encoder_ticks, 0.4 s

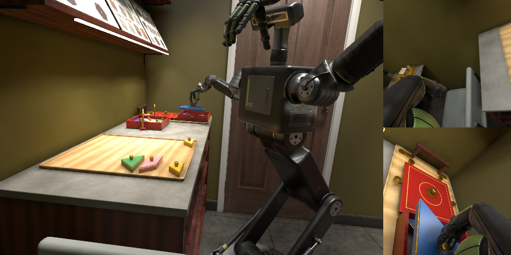R joints 119 140 -84 90 59 -66 0, 36 -798 987, 1 -21 -98, 52 -84 18, 4, tips 16 39 123, 23 57 125, 6 57 124, -10 43 56, -22 42 51. L joints 7 130 38 113 122 -78 43, 340 253 1276, 0 0 -100, -100 0 0, 96, tips 15 12 123, 21 -106 124, 4 -106 125, -13 -107 122, -28 -104 102. Torso joints 403. Base. Camera 705 789 1196, -38 -90 -22, -93 38 4
3403,3642,1095,3068,2722,1295,2047,4,16,39,123,23,57,125,6,57,124,-10,43,56,-22,42,51,2128,3529,2480,3334,3438,1159,2536,96,15,12,123,21,-106,124,4,-106,125,-13,-107,122,-28,-104,102,403,0,0,2048

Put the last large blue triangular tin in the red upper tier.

3421,3655,1059,3030,2706,1344,2029,0,16,53,118,22,51,123,6,51,122,-11,43,56,-21,42,51,2128,3529,2480,3334,3437,1159,2535,96,15,12,123,21,-106,124,4,-106,125,-13,-107,122,-28,-104,102,403,0,0,2048
